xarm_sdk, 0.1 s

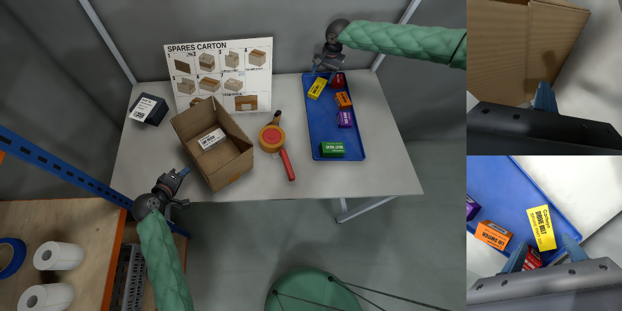R 871 -527 84, 0 0 -100, 91 42 0, 68. L 796 177 86, 48 -71 -52, -3 58 -81, 0. Base. Camera 414 157 845, 40 -19 -90, -52 -85 -6
right.set_servo_cartesian([871.5, -527.1, 83.7, 179.9, -0.2, 114.8])
right.set_gripper_position(528)
left.set_servo_cartesian([796.4, 176.5, 86.5, -122.7, 15.1, -155.3])
left.set_gripper_position(0)
base.move(0.0, 0.0, 0.0)

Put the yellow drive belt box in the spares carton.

right.set_servo_cartesian([871.2, -526.5, 70.7, 179.9, -0.2, 114.9])
left.set_servo_cartesian([796.3, 176.6, 86.5, -122.7, 15.1, -155.3])
